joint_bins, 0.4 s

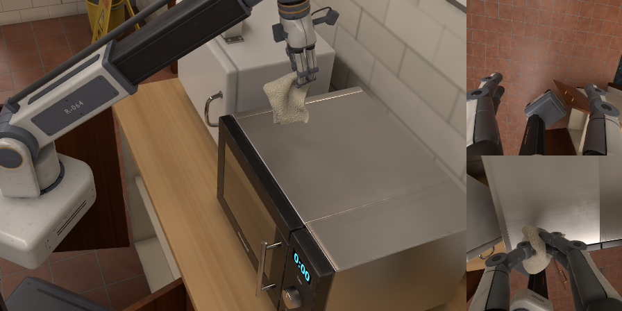R joints 66 126 252 -1 -113 74, 291 -719 1360, 8 -20 -98, -77 -63 7, 0, tips 0 -16 144, 12 -1 145, -12 3 146. L joints 50 115 193 0 -103 90, 439 634 1224, 13 15 -98, 76 -65 0, 126, tips 0 74 145, 12 -73 147, -12 -73 146. Torso joints 697. Camera -647 -933 1982, 70 27 -66, 39 -92 4

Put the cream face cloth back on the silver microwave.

133 123 142 132 128 138 0 128 128 128 128 128 128 128 128 128 128 128 128 128 128 128 255 128 128 128 128 128 128 128 128 128 128
